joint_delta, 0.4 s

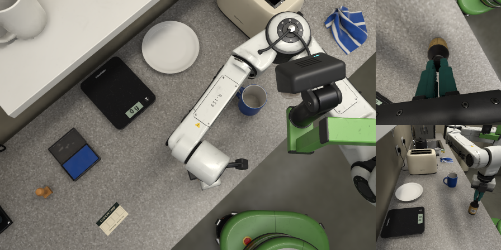R joints -31 96 -93 115 -86 85 -143, 341 385 132, 0 0 -100, -95 -32 0, 10. Torso joints 455. Camera 260 415 1059, 23 2 -97, 4 -100 -2

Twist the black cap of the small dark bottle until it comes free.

R520510527512518494557506
